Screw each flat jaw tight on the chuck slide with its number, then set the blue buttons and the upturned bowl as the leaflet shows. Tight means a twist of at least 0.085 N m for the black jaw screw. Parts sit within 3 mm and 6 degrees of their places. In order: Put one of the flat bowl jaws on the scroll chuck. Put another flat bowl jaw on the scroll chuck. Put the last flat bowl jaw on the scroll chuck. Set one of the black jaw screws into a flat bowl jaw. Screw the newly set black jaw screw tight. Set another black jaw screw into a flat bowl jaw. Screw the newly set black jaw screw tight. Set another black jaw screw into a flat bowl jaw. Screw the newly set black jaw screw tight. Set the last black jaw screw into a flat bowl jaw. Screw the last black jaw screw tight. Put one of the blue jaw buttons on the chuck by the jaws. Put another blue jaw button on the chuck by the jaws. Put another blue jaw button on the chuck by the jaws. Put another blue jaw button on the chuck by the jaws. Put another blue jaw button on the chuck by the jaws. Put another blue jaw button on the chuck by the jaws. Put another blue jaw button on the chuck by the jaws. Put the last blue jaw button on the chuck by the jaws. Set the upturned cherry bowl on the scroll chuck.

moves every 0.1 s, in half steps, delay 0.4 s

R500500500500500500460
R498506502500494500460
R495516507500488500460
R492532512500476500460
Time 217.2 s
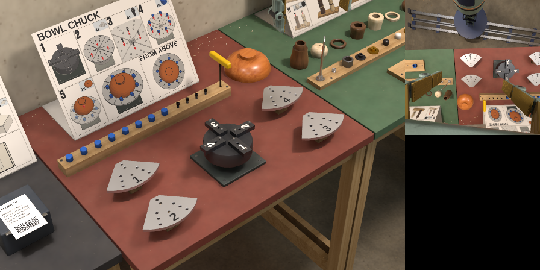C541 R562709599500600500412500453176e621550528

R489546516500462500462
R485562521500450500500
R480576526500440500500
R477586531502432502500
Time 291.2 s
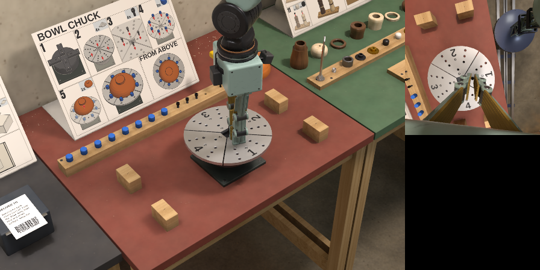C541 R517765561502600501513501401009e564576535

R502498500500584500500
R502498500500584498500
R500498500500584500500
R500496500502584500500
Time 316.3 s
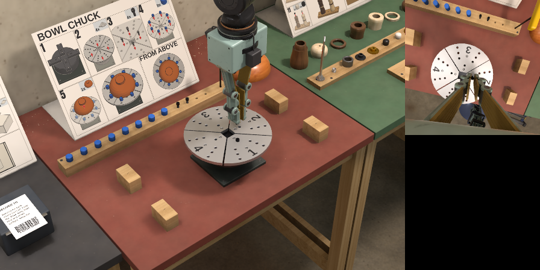C541 R518760575500600500572500570009e569575542

R502500498
R505500495
R507502495
R507502495
R506504497
R504504497
R500508500
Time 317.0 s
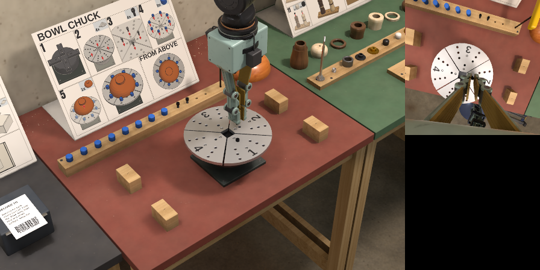C541 R518760574500600500572500570009e569575542

R500508500
R500510500
R502510500
R500510500
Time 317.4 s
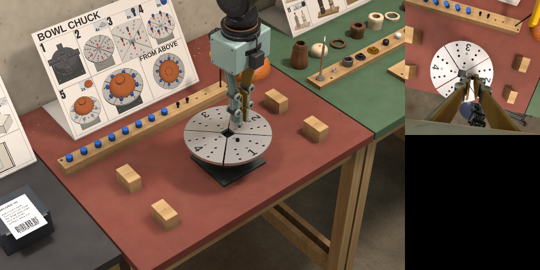C541 R519761574500600500572500570009e569575542

R500506500
R500506500
R500506500
R500506500
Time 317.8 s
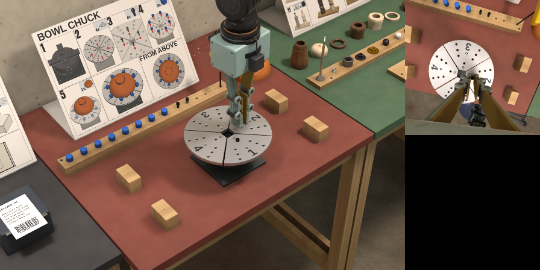C541 R519763574500600500572500570009e567577543

R500504500
R500506500
hold
R500500500
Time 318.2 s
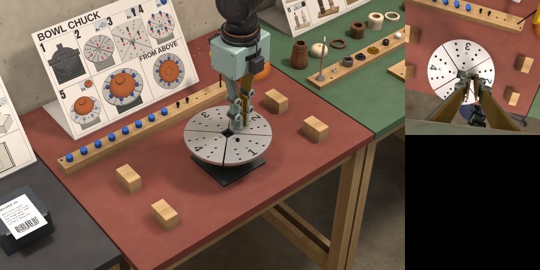C541 R519765574500600500572500570009e567577543

hold
hold
hold
hold
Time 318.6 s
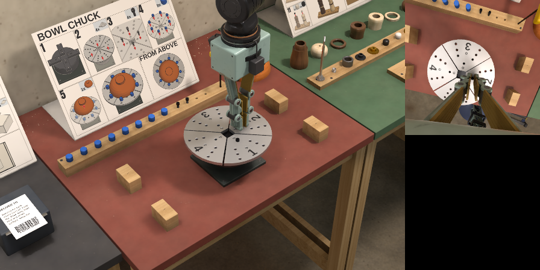C541 R519765574500600500572500570009e567577543

hold
R500502500500502500507
R500502500500508500500
R500502500500536500500
R500504500500566500500
R500504500500582500500
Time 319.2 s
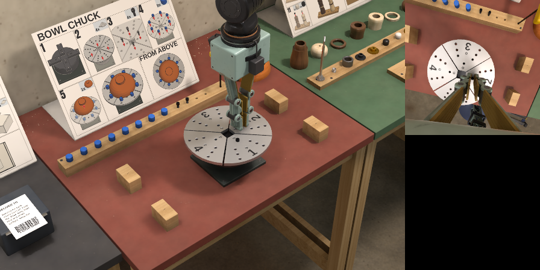C541 R519765574500600500572500570009e567577543

R502504500500584500500
R502504500500584500500
R502504500500584500500
R502504500500584500500
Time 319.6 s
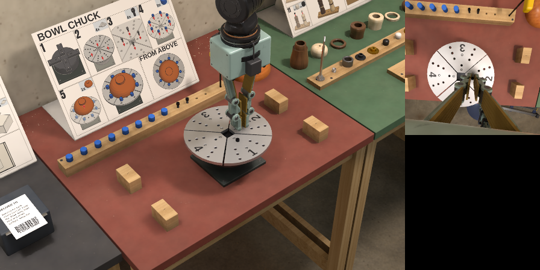C541 R519765574500600500590500543009e567577544

R502504500500584500500
R502504500500584498500
R502504500500584498500
R502504500500582498500
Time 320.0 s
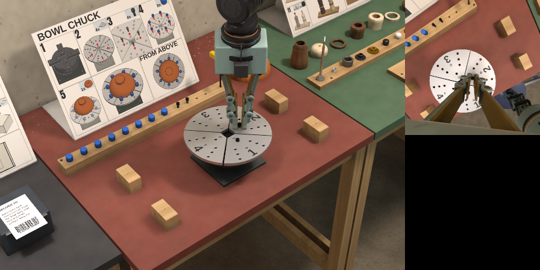C541 R519765574500600500599500483009e567577544

R502504500500584500500
R502504500500584500500
R502504500500584500500
R502504500500584500500
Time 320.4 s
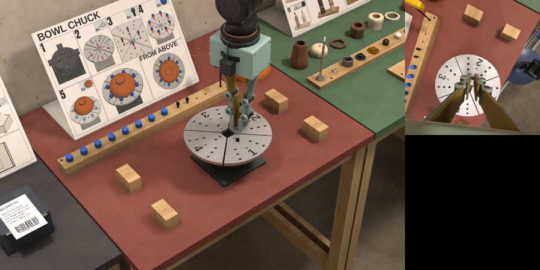C541 R518765574501600501571500429009e567577544

R502504500500584500500
R502504500500584498500
R502504498500584498500
R502504498500584500500
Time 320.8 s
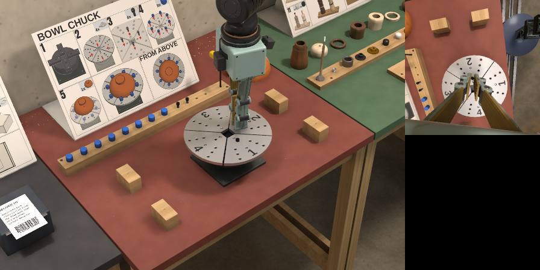C541 R518765574500600501517501402009e567577544

R502504498500582500500
R502502500498584500500
R502502500498584498500
R502502500500584500500
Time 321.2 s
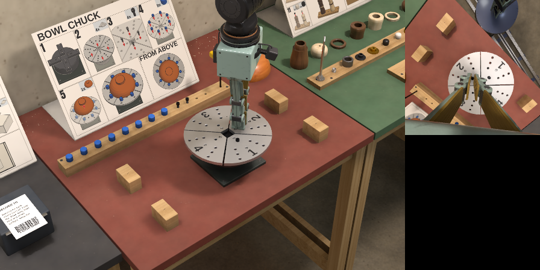C541 R518765575501600500458501409009e567577543

R502502500502584500500
R502502500500584500500
R502502500498582500500
R502502500498582500500
